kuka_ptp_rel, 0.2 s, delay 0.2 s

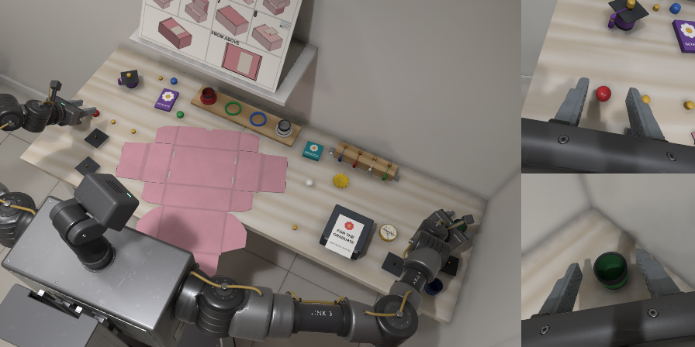R joints 62 74 -71 69 -28 -26 -75, 613 -775 829, 66 -49 -58, -59 -80 0, 67. L joints 77 83 -90 120 -31 -26 -78, 545 449 848, 76 -12 -64, -16 -99 0, 46. Torso joints 608. Camera -146 -412 2138, 46 16 -87, 38 -93 3

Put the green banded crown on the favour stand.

R: PTP_REL {A1 -0.28, A2 -0.58, A3 -0.15, A4 -1.06, A5 0.62, A6 0.44, A7 -0.33}
R: GRIP(61.2)
